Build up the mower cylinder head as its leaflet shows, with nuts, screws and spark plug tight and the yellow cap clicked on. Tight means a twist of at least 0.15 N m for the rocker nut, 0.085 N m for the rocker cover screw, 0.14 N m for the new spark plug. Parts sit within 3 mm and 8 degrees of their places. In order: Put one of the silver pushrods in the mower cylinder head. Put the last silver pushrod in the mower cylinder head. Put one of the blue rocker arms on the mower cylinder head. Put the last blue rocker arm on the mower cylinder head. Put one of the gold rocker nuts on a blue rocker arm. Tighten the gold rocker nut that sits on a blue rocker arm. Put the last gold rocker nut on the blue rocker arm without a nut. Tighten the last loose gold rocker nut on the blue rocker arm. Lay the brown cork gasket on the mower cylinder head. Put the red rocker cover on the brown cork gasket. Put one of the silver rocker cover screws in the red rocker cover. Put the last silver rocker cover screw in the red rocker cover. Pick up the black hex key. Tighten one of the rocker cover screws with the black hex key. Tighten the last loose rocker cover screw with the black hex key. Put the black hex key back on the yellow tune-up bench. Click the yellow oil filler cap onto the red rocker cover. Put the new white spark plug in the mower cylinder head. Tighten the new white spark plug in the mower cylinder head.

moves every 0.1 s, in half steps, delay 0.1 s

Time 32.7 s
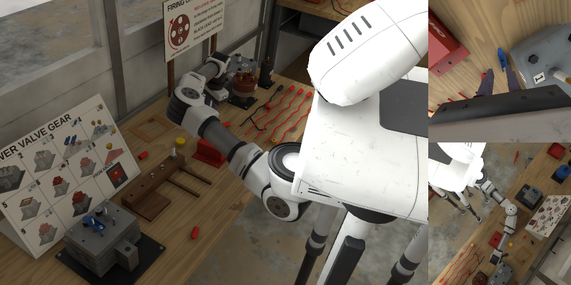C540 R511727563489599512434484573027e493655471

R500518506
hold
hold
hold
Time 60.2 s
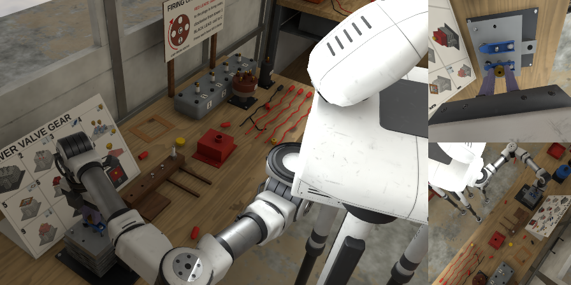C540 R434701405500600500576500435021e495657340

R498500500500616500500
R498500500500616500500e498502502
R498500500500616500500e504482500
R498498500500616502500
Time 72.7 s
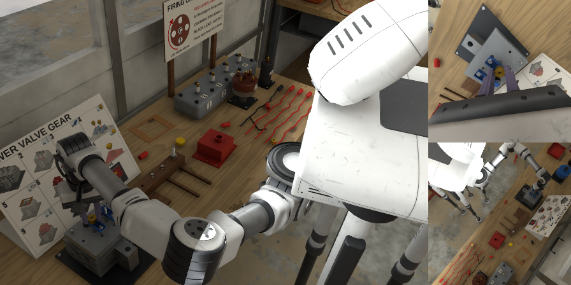C540 R434701406501600500406501465021e499639343

R498500500500540500500
R498500500500584500500
R498500500500608500500
R498500500500616500500e490536493
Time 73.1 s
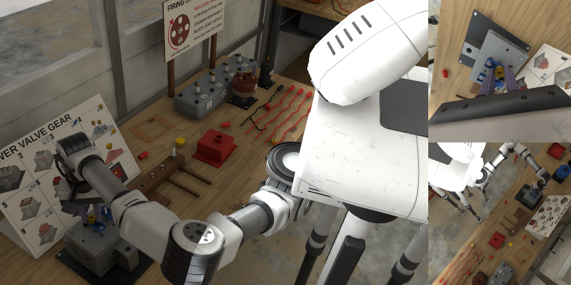C540 R434701406501600500400501506021e498643342

R498500500500616500500
R498500500502616500500
R500500500502616500500
R500500500500614500500
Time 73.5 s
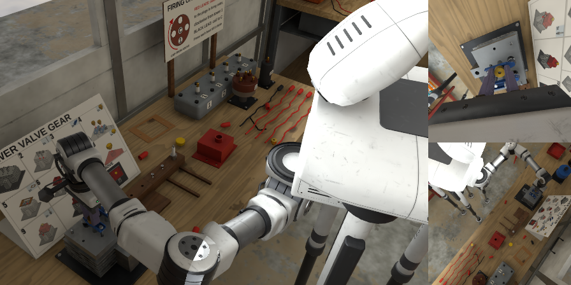C540 R434701406501600500440501580021e496650341

R500500500500614500500
R500500500500616500500
R500500500500616500500
R500500498500616500500
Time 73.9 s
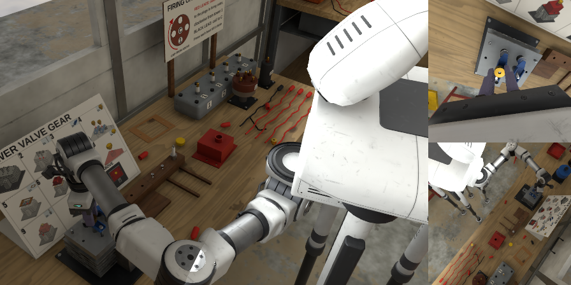C540 R434701406500600499522501598021e495654340

R500500498500616500500e494526500
R500500498500616500500e498516498
R500500498500616500500e502490500
R498500498500614500500
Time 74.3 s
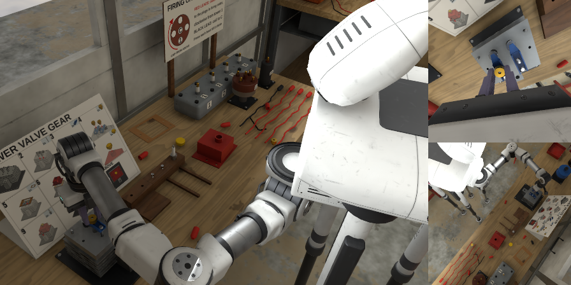C540 R435701406500600500589501546021e495657340

R498500498500614500500
R498500498500616500500
R498500498500616500500e502486502
R496500498500614500500
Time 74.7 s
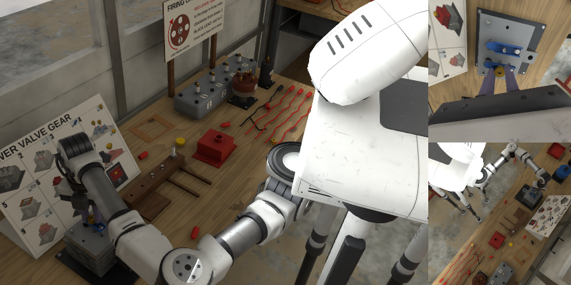C540 R435701406500600500592501462021e495657340

R496500498498614500500
R496500498498616500500
R496500498500616500500e502488500
R496500498500616502500e504480500
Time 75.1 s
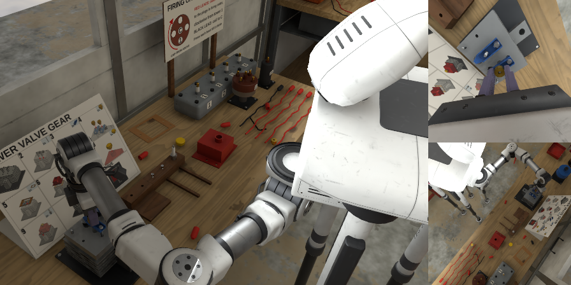C540 R434701406500600500531500405021e495658340

R496500498500614502500
R496500498500612502500
R496500498500576502500
R496500498500530502500
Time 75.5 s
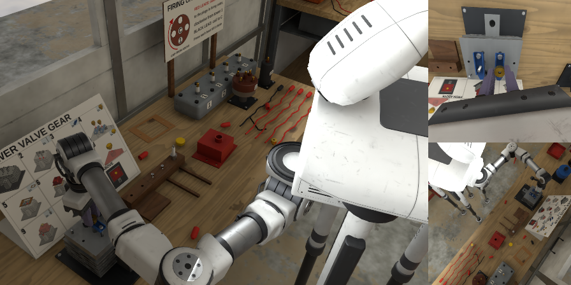C540 R434701406500600500451500413021e494659340

R496500500500506500500
hold
R500500500500500500500
hold
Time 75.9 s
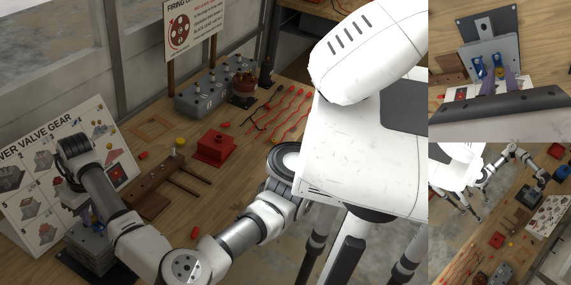C540 R434701406501600500446500416021e494659340

hold
hold
R500500500500500500515
R500500500500500500509
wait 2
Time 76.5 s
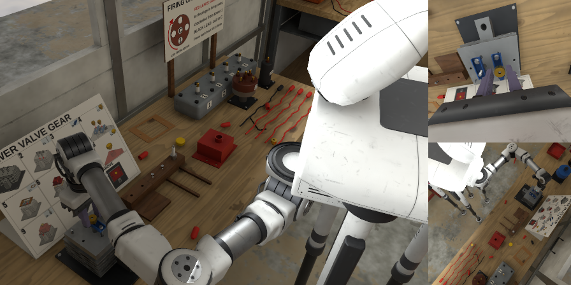C540 R434701406501600500446500416036e494659340

hold
hold
hold
R498500500500470502500
R498500500500424502500
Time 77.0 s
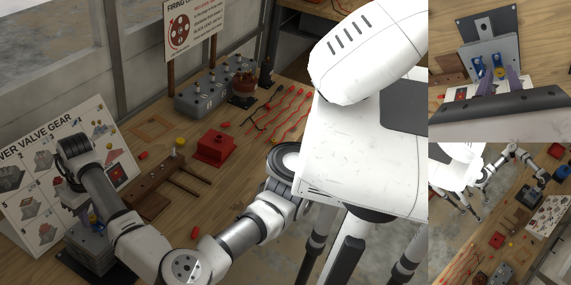C540 R434701406501600500448500415030e494658340

R498500500500398500500
R500500498500390500500
R500500498500388500500
R500500500500390500500
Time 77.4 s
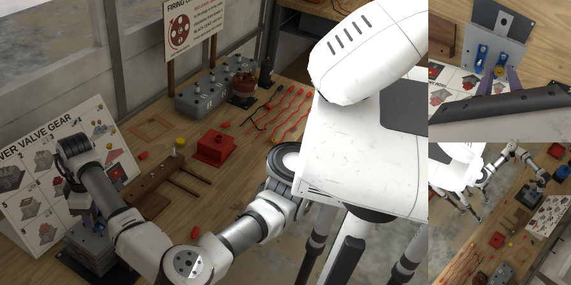C540 R434701405500600500521500402030e495654340

R498498500500390500500
R500500500500388500500
R500500500500388500500
R500500500500390502500
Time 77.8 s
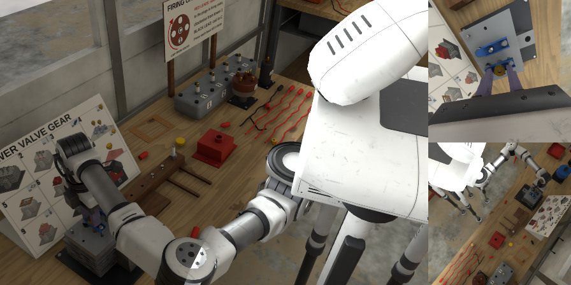C540 R434701405500600500586500449030e496649341

R500500498500390500500
R500498500502390500500
R500498500500390500500
R500500500500390500500
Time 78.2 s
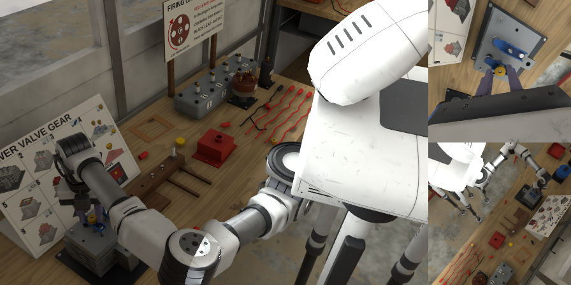C540 R434701405500600500596500529030e498644342

R500500500500388502500e502496500
R500500500500388500500
R500500500500418500500e500496502
R500500502500464500500
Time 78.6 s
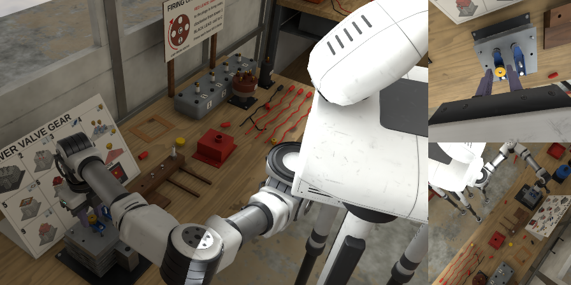C540 R434701405500600500545500590030e498642342

R500500502500492500500
R500500500
R500500500500500500482
hold
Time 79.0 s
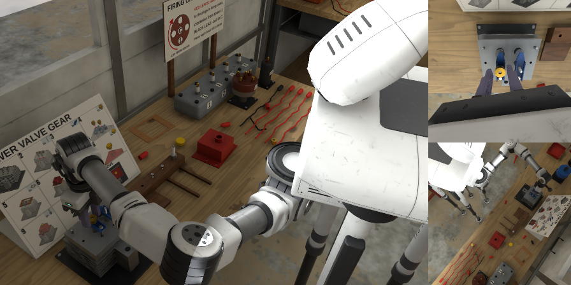C540 R434701406500600500537500593030e498642342

hold
hold
hold
R500500498500528500500
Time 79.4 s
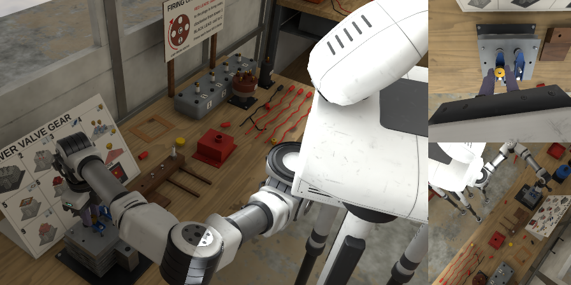C540 R434701406500600500537500593022e498642342

R500500498500570500500
R500500498500596500500
R500500498500604500500
R500500498500606500500
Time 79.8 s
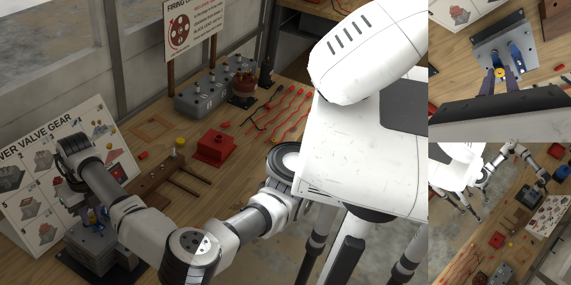C540 R434701406500600500584500554022e497647341

R500500496500606500500
R498500496500604500500
R498500496500604500500
R498500496500606500500
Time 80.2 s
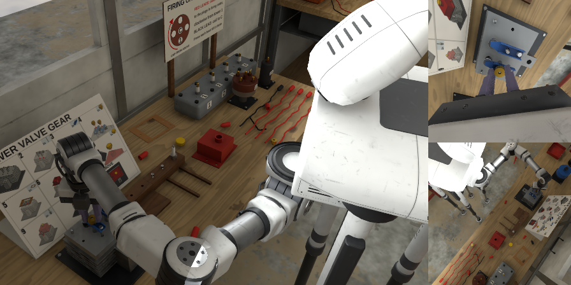C540 R435701406500600500598500478022e496652340

R498500496500606500500
R498500496500604502500
R498500496500604502500
R496502498500604502500
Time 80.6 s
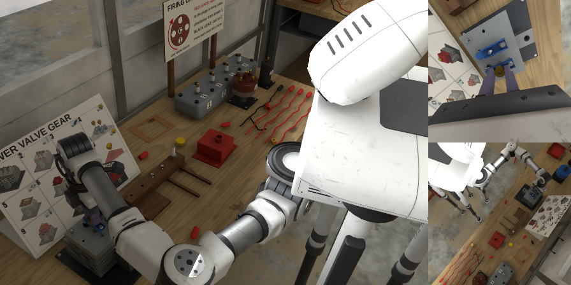C540 R435701406500600500554500416022e495656340

R496502498500604500500
R496502498500592502500
R496502498500574502500e504490498
R496502498500548502500e506474500
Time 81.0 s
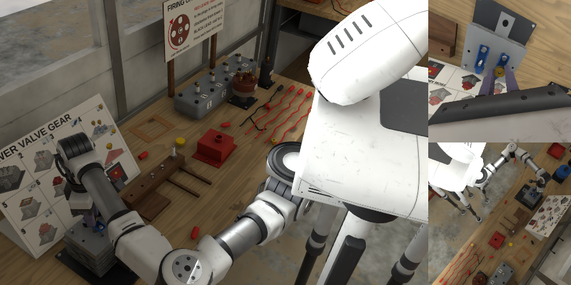C540 R434701406500600501486501401022e495658340

hold
hold
R498502498500504500500
R498500498500518500500
